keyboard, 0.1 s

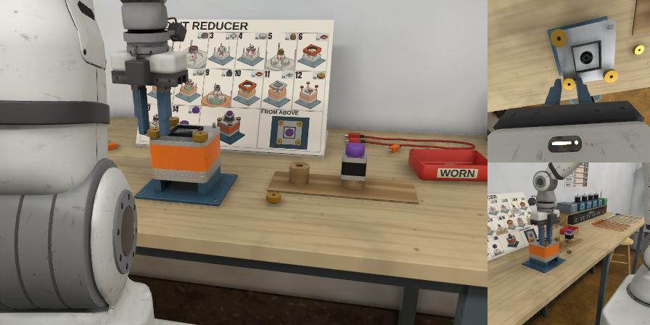R -148 213 734, 0 100 0, 95 0 -33, 27. Base. Camera 334, 0 35 94, 100 1 0

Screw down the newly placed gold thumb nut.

> r1 x8
